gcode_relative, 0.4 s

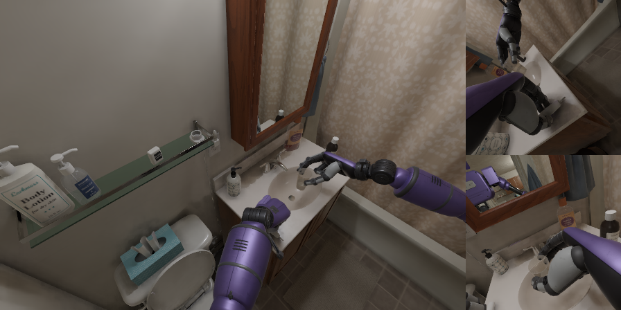R 803 -475 152, 46 68 -58, 81 -59 -5, 57, tips 27 37 218, 42 119 220, 11 120 219, -17 75 98, -39 74 89. L 770 -178 29, 19 0 -98, -1 100 0, 22, tips 26 -56 217, 41 -104 219, 11 -105 218, -17 -70 109, -37 -70 98. Camera 510 261 1003, 55 -46 -70, -66 -75 -2

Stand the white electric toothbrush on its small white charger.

T1 G91 G1 X0.0 Y0.0 Z0.0 A0.0 B0.0 C0.0 S41.8
T2 G91 G1 X0.5 Y3.9 Z30.5 A0.0 B0.0 C0.0 S7.3
T2 M100 (ring) -1.0 -1.1 -4.5
T2 M100 (little) -0.8 -1.0 -3.8
